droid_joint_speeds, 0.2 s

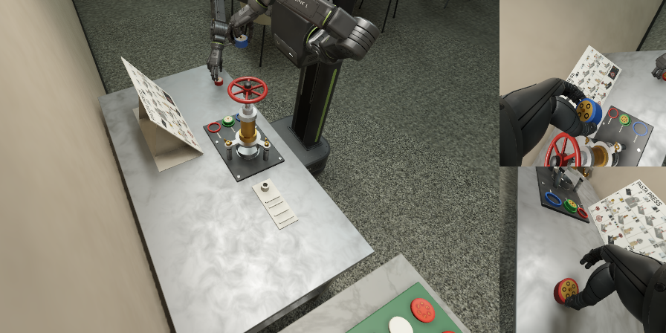R joints 106 66 -124 135 59 -39 36, 405 -156 62, 0 1 -100, 70 71 0, 63, tips 13 1 104, 20 77 105, 5 77 105, -9 34 55, -18 33 50. L joints 149 54 -107 111 113 -76 34, 428 166 407, 0 0 -100, -91 42 0, 39, tips 13 -13 105, 20 -65 106, 5 -64 106, -8 -37 47, -18 -35 43. Torso joints 590. Base. Camera 827 997 916, -28 -53 -80, -89 46 0

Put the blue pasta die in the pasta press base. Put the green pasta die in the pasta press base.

[-0.24, 0.06, 0.22, -0.02, 0.00, -0.05, -0.10, 0.21, 0.000, 0.000, 0.000, 0.000, 0.000, 0.000, 0.000, 0.000, 0.000, 0.000, 0.000, 0.000, 0.000, 0.000, 0.000, -0.01, 0.01, -0.01, 0.02, -0.02, 0.02, 0.01, 0.70, 0.000, 0.000, 0.000, 0.000, 0.000, 0.000, 0.000, 0.000, 0.000, 0.000, 0.000, 0.000, 0.000, 0.000, 0.000, 0.009, 0.000, 0.000, 0.00]
